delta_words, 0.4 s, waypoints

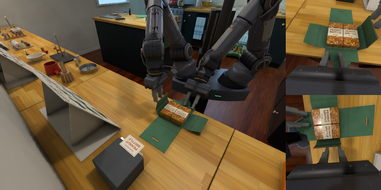R 59 415 505, 11 99 -9, -62 0 -78, 28. L 218 476 513, -43 73 -54, -78 0 62, 30. Base. Camera 1374, -2 62 78, 100 3 0

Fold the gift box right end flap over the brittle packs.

R right 8 down 2 near 6 L down 9 away 1 tipaway 1 tipright 1 B500500500
